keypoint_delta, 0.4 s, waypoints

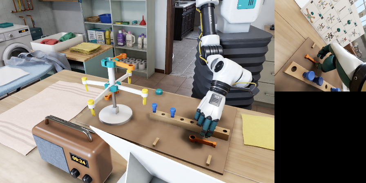R 225 485 564, -21 98 5, -45 -5 -89, 21, tips 14 29 125, 24 65 125, 6 65 125, -10 40 66, -22 39 59. Base. Camera 553, -2 49 87, 100 4 0

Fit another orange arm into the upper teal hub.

R498544503491500489496497497t500500500i500500500m500500500r500500499l500500500 B500500500
